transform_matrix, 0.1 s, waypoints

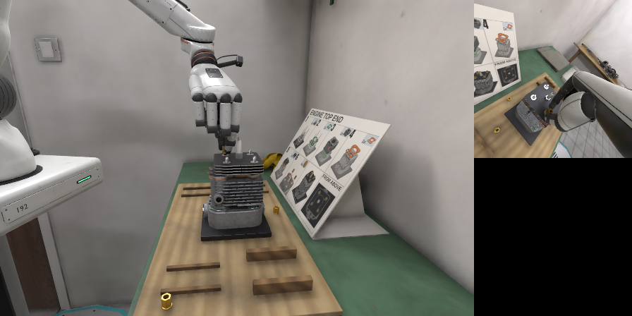R 547 170 1009, 0 0 -100, 55 -83 0, 2, tips 21 50 177, 22 85 178, 9 62 105, -14 57 94, -30 55 85. Base. Camera 686 -410 1144, -18 94 -28, 98 18 -1
matrix: 0.834 0.552 -0.004 0.547 0.552 -0.834 0.003 0.170 -0.002 -0.004 -1.000 1.009; gripper: 0.002; thumb: 0.021 0.050 0.177; index: 0.022 0.085 0.178; middle: 0.009 0.062 0.105; ring: -0.014 0.057 0.094; little: -0.030 0.055 0.085
base: 0.000 0.000 0.000

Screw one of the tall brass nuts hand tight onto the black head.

matrix: 0.906 0.423 -0.004 0.548 0.423 -0.906 0.002 0.169 -0.002 -0.004 -1.000 1.009; gripper: 0.001; thumb: 0.022 0.056 0.175; index: 0.023 0.080 0.177; middle: 0.008 0.062 0.104; ring: -0.014 0.058 0.092; little: -0.030 0.055 0.084
